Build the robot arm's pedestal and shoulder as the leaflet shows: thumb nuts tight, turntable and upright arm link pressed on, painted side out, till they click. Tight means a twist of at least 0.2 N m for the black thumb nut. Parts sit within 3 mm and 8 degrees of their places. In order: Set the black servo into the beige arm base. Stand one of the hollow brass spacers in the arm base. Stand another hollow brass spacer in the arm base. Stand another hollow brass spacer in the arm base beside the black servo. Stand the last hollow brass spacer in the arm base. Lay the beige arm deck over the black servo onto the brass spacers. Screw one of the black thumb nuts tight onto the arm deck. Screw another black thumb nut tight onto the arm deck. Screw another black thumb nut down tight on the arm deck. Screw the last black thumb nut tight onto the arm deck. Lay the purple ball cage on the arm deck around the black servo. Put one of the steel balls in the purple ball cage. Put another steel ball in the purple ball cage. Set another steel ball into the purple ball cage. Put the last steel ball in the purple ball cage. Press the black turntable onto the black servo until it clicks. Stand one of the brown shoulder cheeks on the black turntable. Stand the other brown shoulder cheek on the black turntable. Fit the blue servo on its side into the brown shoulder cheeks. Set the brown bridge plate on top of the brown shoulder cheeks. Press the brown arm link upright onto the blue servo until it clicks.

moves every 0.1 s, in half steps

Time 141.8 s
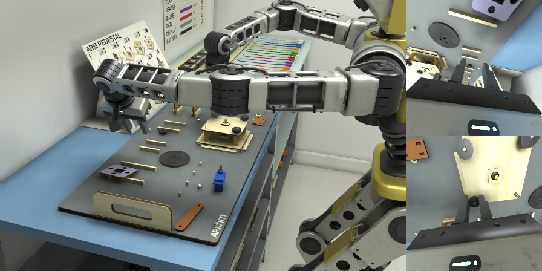C526 R512635552500600500464500407022e566569599 L460628509517585550405500531037e516579451

R500500500500622500500
R500500500500622500500
R500500500500622500500
R500500500500622500500
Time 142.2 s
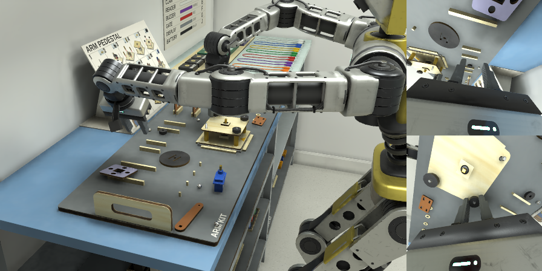C526 R512635552500600500405500469022e566566598 L460628509517585550405500531037e516579451

R500500500500622500500
R500500500500622500500e500486494
R500500500500622500500
R502500501500622500500
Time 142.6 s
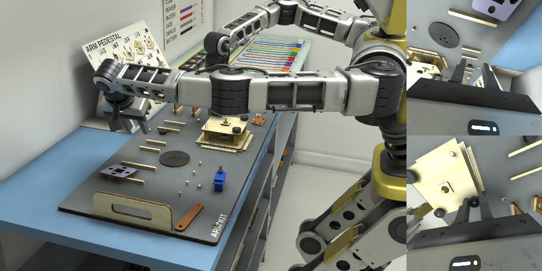C526 R512635552500600500417500555022e566563597 L460628509517585550405500531037e516579451

R502500501500620500500e501482493
R502500501500620500500
R500500500500622500500
R502500501500622500500
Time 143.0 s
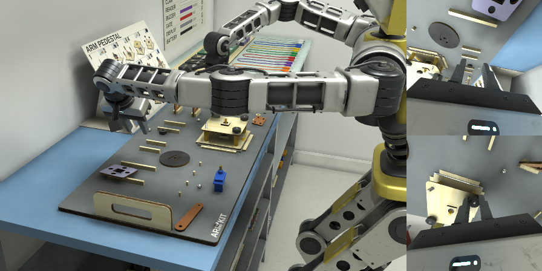C526 R512635552500600500479500598022e566560596 L460628509517585550405500531037e516579451

R502500501500622500500
R502500501500622500500e500476487
R500500500500622500500
R500500500500622500500
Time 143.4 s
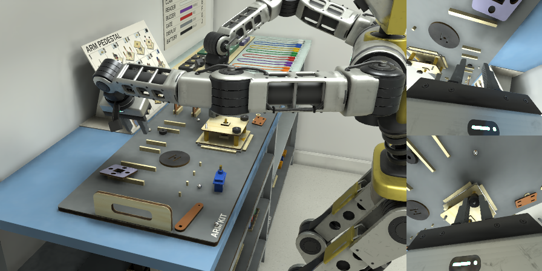C526 R512635552500600500572500570022e566556593 L460628509517585550405500531037e516579451

R500500500500622500500
R500500500500620500500
R500500500500620500500
R500500500500618500500
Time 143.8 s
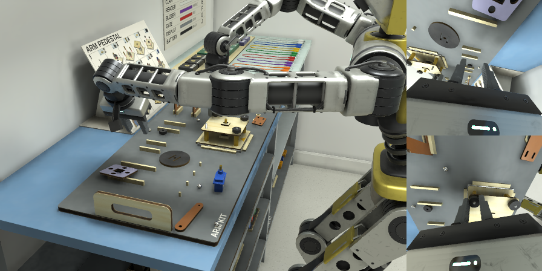C526 R512635552500600500599500489022e566552590 L460628509517585550405500531037e516579451

R500500500500602500500
R500500500500574500514
R500500500500516500509
R500500500500456500500
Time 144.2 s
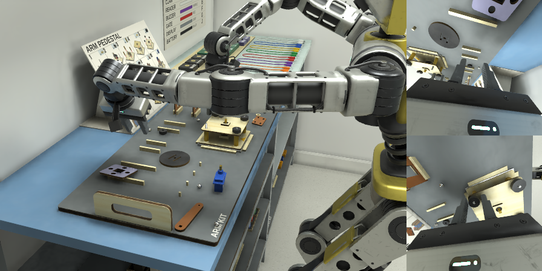C526 R512635552500600500590500457031e567549588 L460628509517585550405500531037e516579451

R500500500501412498500
R500500500501390498500e498516511
R500500500500380500500
R500500500500378500500
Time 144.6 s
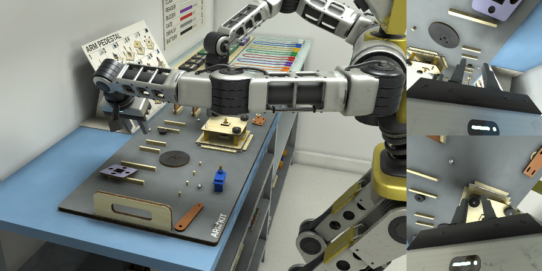C526 R512635552500600500594500535031e566553591 L460628509517585550405500531037e516579451

R500502500500378500500
R500500500500378500500
R500500500500380500500
R500500500500380500500
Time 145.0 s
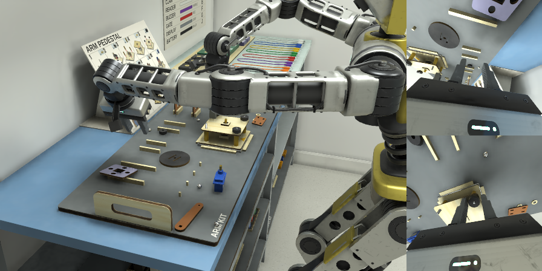C526 R512635552500600500532500595031e566557594 L460628509517585550405500531037e516579451

R500500500500378500500
R500500500500378500500e501514508
R500500500500378500500
R500500500500378500500
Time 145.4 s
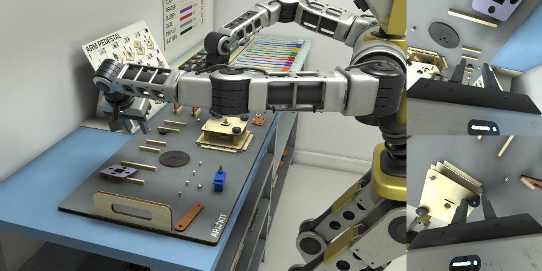C526 R512635552500600500455500590031e566561596 L460628509517585550405500531037e516579451

R500500500500380500500
R500500500500380500500
R500500500500378500500e497508500
R500502500501378498500
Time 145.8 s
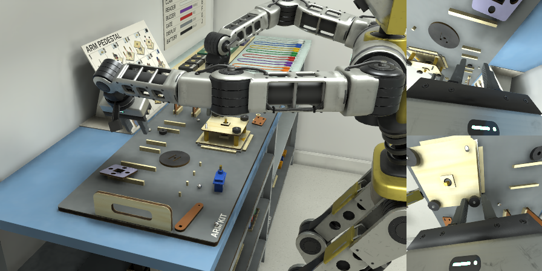C526 R512635552500600500401500511031e566564598 L460628509517585550405500531037e516579451

R500500500500378500500
R500500500500378500500
R499500502500378500500
R500500500501380498500
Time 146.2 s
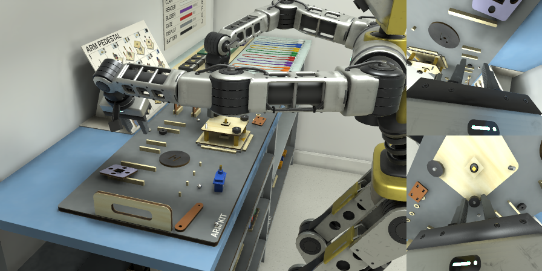C526 R512635552500600500430500429031e566567599 L460628509517585550405500531037e516579451

R500500500500380500500
R500500500500378500500e498502499
R500502500500378500500
R498500499500382500500
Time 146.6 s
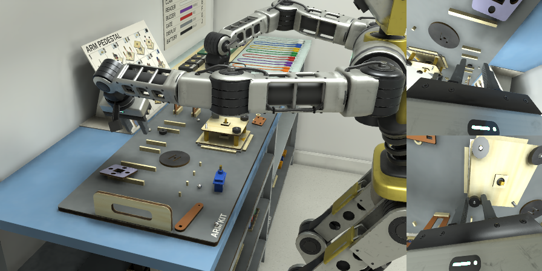C526 R512635552499600500500500400031e566568599 L460628509517585550405500531037e516579451

R501500498501398498500
R500500500500420500500
R500500500500454500500
hold
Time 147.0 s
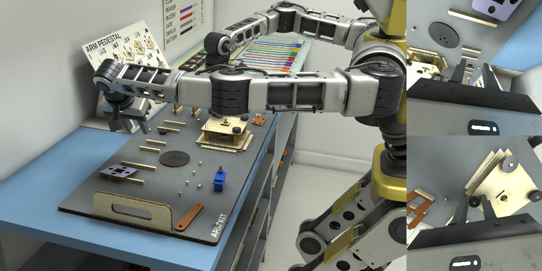C526 R512635552500600500556500417031e566570599 L460628509517585550405500531037e516579451

hold
hold
R500500500500530500483
R500500500500564500500
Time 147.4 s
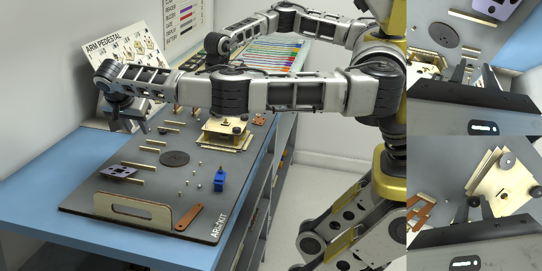C526 R512635552500600500543500410024e566570599 L460628509517585550405500531037e516579451

R500500500500592500500
R500500500500610500500
R500500500500620500500e501486498
R500500500500622500500
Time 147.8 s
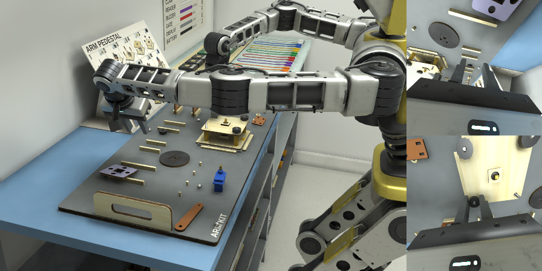C526 R512635552500600500464500407023e566569599 L460628509517585550405500531037e516579451

R500500500500622500500
R500500500500622500500
R500500500500622500500e501484496
R500500500500622500500
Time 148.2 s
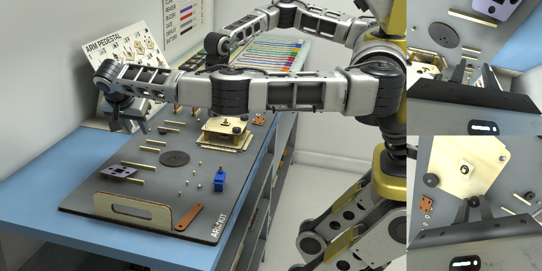C526 R512635552500600500405500469023e566566598 L460628509517585550405500531037e516579451

R500500500500622500500
R500500500500622500500
R500500500500620500500
R500500500500620500500
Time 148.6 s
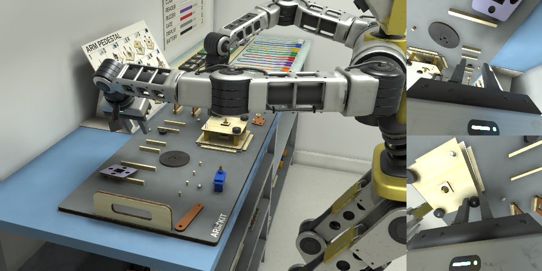C526 R512635552500600500411500545023e566564597 L460628509517585550405500531037e516579451

R500500500500622500500e499480492
R500500500500622500500
R500500500500622500500
R500500500500622500500
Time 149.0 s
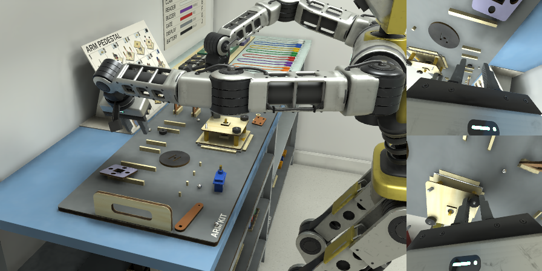C526 R512635552500600500479500598023e566560596 L460628509517585550405500531037e516579451

R500500500500622500500
R500500500500622500500e500478487
R500500500500622500500
R500500500500622500500
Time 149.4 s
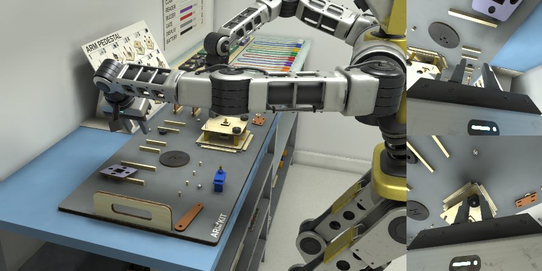C526 R512636552500600500572500570023e566556594 L460628509517585550405500531037e516579451

R500500500500620500500
R500500500500620500500
R500500500500622500500
R500500500500620500500
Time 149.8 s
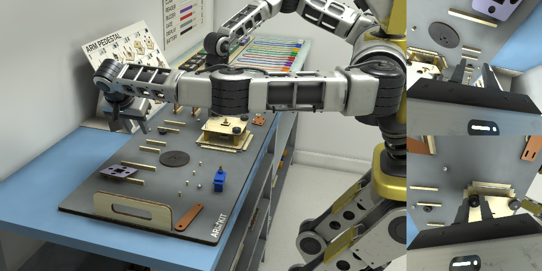C526 R512636552500600500600500499023e566552591 L460628509517585550405500531037e516579451

R500500500500602500500e501476480
R500500500500574500515
R500500500500516500508
R500500500500458500500
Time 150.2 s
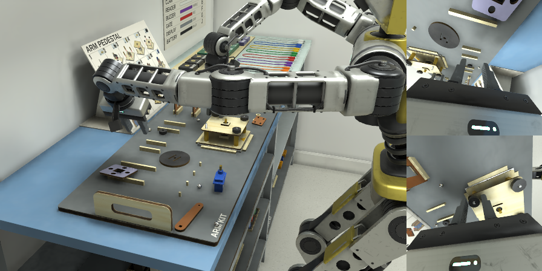C526 R512636552500600500590500456031e566549588 L460628509517585550405500531037e516579451

R502500501500414500500
R500500500500390500500
R500500500500382500500
R500500500500382500500
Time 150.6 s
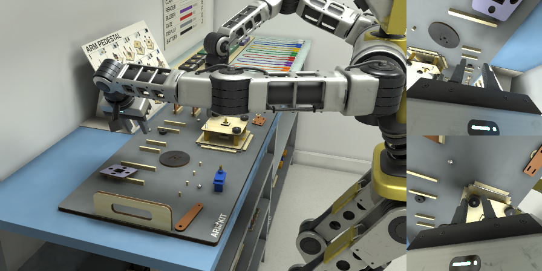C526 R512635552500600500594500533031e566553592 L460628509517585550405500531037e516579451

R500500500500382500500
R500502500500380500500
R500502500500380500500
R500500500500382500500
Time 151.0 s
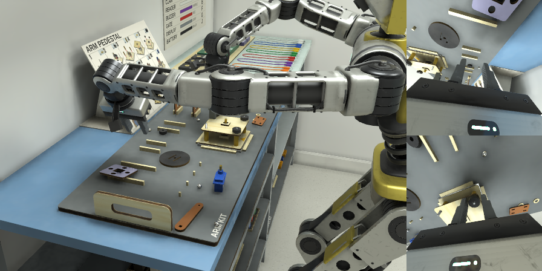C526 R512636552500600500545500589031e566558595 L460628509517585550405500531037e516579451

R500500500500382500500e500510506
R500500500500380500500
R500500500500380500500
R500500500500382500500
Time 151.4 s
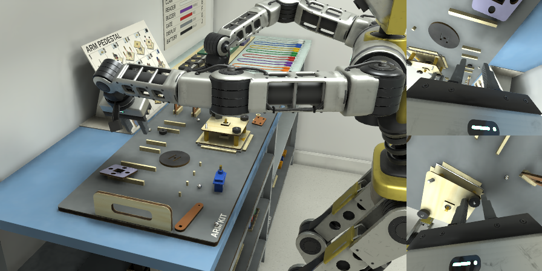C526 R512636552500600500451500587031e566561596 L460628509517585550405500531037e516579451

R499500502500382500500
R500500500500382500500
R500500500500382500500
R500500500500380500500
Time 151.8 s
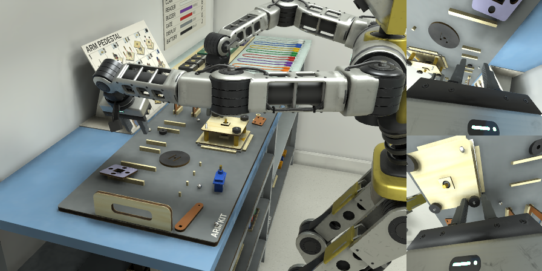C526 R512636552500600500402500518031e566565598 L460628509517585550405500531037e516579451

R500500500500380500500e500506503
R500500500500382500500
R500500500500382500500
R500500500501384498500
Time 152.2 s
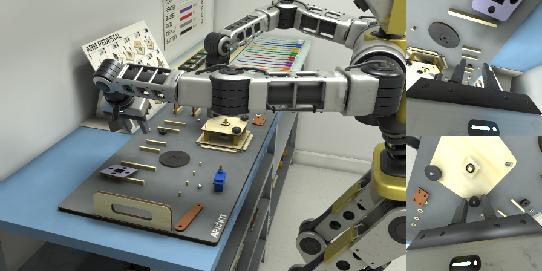C526 R512636552500600500423500436031e566567599 L460628509517585550405500531037e516579451

R500500500501400498500
R500500497500426500483
R500502500500484500500
R500500500500544500500
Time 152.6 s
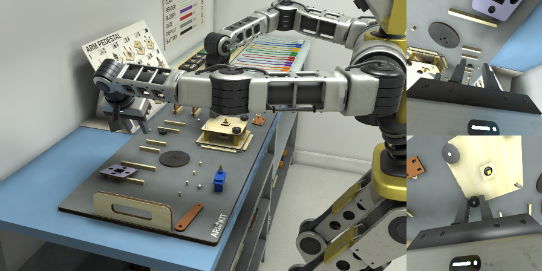C526 R512636552500600500448500415023e566568599 L460628509517585550405500531037e516579451

R500500500500588500500e501490498
R500500500500610500500
R500500500500618500500
R500500500500618500500e501484496
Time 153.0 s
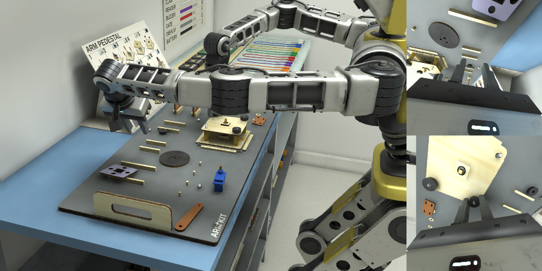C526 R512636552500600500403500478023e566567598 L460628509517585550405500531037e516579451

R500502500500620500500
R500502500500620500500
R500502500500620500500
R500500500500620500500
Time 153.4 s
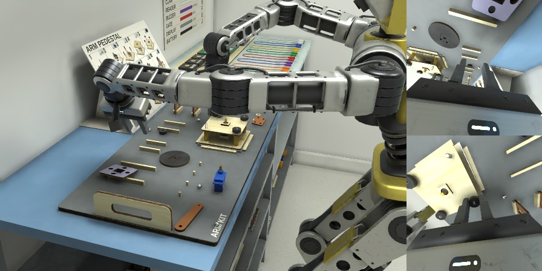C526 R512636552500600500421500561023e566564597 L460628509517585550405500531037e516579451

R500500500502620501500e501482493
R500500500502620501500
R500500500502618501500
R500500500500618500500
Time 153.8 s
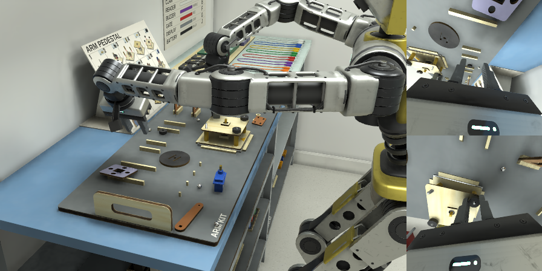C526 R512636552500600500485500599023e566561596 L460628509517585550405500531037e516579451

R500500500500610500500e502480491
R500500500500598500500
R500500500500578500500
R500500500500560500500
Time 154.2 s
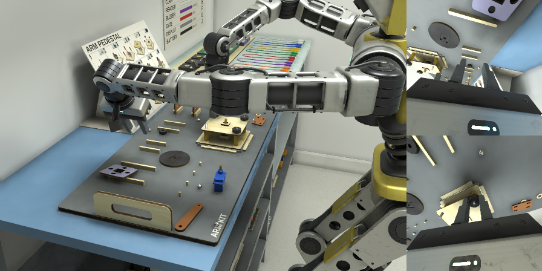C526 R512636552500600500556500583022e566558594 L460628509517585550405500531037e516579451

R500500500500536500500
hold
hold
R500500500502538501500 L502500513
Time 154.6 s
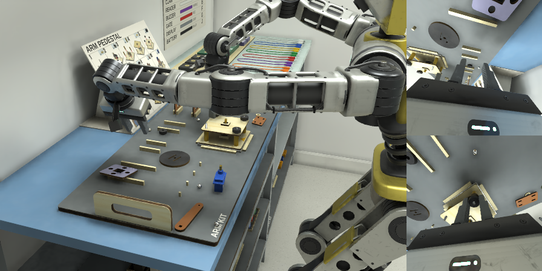C526 R512636552500600500564500577022e566557594 L460628509517585550405500531037e516579451

R500500500502574501500 L509502529
R500500500500592500500 L518508555
R500500500500596500500 L527516579
R500500503500586500500 L533526600
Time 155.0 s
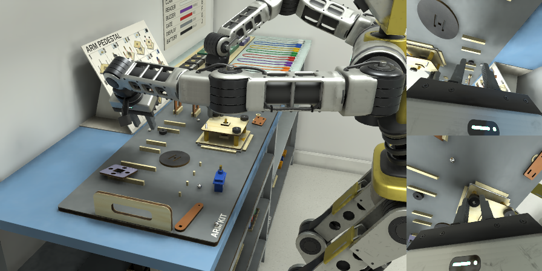C526 R512636552500600500598500521024e566554592 L464630523517585550405500531037e516580455

R502500501500568500500e501484490 L535534607e503508558
R502500501500540500500 L534542598
R500500500500516500514 L527542582
R500500500500502500513 L517536554
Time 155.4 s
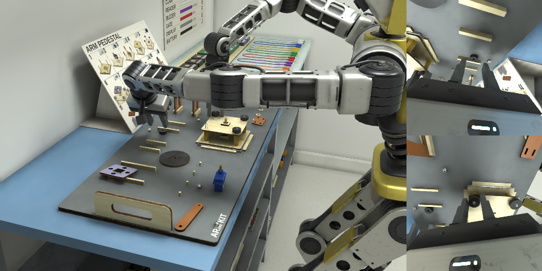C526 R512636552500600500600500496037e566552591 L470639542517585550405500532037e517583468

L509524532
L505512512
R500498500 L502504504
R500488500
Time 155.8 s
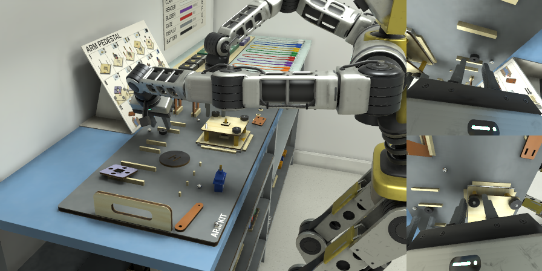C526 R512635552500600500600500496036e566552591 L471641545516585550405500531037e518585472

R500476503
R499470510500498500500
R499472523500494500503
R499474544500480500500
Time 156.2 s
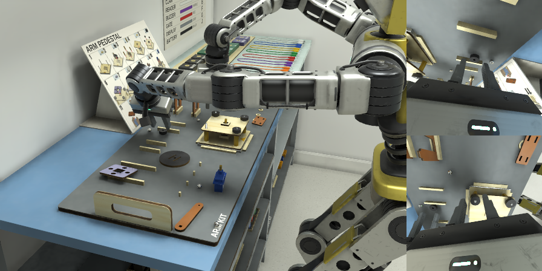C526 R512629556499600500600501500039e568550593 L471641545517585550405500531037e518585472

R499478565498462499494
R497484582500450497500
R497488592500444500500
R497492595500440500500
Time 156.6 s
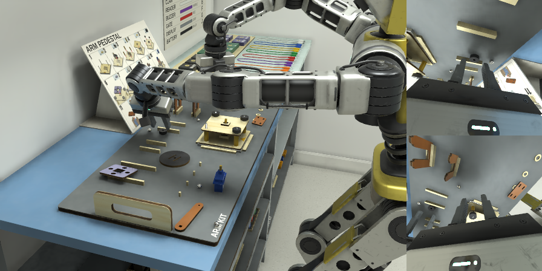C526 R512626573500600500593500537031e574551602 L471641545517585550405500531037e518585472

R497496595500440500496
R497500592500440500500
R497504592502440501500
R499508587502446501500
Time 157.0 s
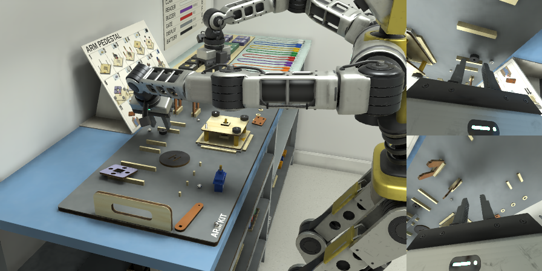C526 R511626593500600500569500573027e579556611 L471641545517585550405500531037e518585472

R498512575500456500500
R497514553501474498500
R498516533501488498503
hold
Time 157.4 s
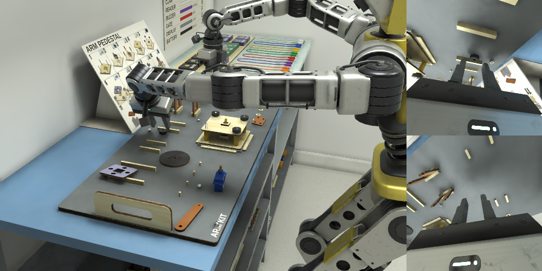C526 R511629603501600500555500583030e581560614 L471641545517585550405500531037e518585472

R500504506502500501495
R500500500
R500500500500500500500
hold
hold
